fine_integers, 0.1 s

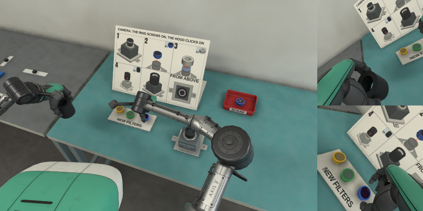R 651 -104 843, 0 1 -100, 100 -1 0, 29, tips 15 16 124, 15 78 125, 6 43 75, -10 40 66, -21 39 59. L 595 179 972, 0 0 -100, -99 17 0, 49, tips 15 -13 124, 24 -78 125, 7 -77 126, -10 -43 56, -22 -42 51. Camera 30 -218 1636, 64 5 -77, 1 -100 -6
65077,-10380,84285,-22237,-22122,-80,2941,1508,1615,12436,1522,7776,12524,619,4334,7451,-1013,4007,6583,-2117,3928,5922,59456,17895,97235,20209,-24032,8,4929,1482,-1316,12422,2361,-7823,12545,664,-7667,12558,-999,-4334,5568,-2192,-4156,5080

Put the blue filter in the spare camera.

65287,-10239,83227,-22209,-22188,-22,3116,1514,1488,12435,1524,7936,12524,619,4337,7462,-1017,4002,6547,-2073,3861,5853,59449,17893,97241,20210,-24032,10,3438,1864,-5506,11129,2125,-5584,11992,592,-5841,12031,-1030,-4272,5579,-2153,-4157,5075
